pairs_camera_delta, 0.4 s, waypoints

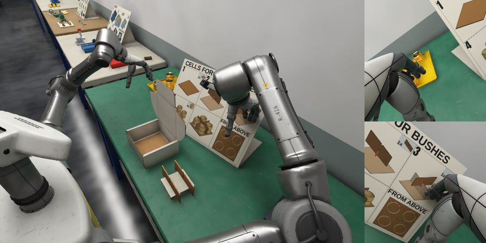R 186 9 691, 0 78 63, 74 -42 53, 104, tips 9 -10 133, 25 112 135, 7 113 135, -11 113 131. L -199 -186 964, 0 78 63, -74 42 -53, 104, tips 9 10 133, 25 -112 135, 7 -113 135, -11 -113 131. Base. Camera 624, 0 -78 -63

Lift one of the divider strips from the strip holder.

R: position x=+0 y=-5 z=-4 | L: position x=+0 y=-4 z=-4
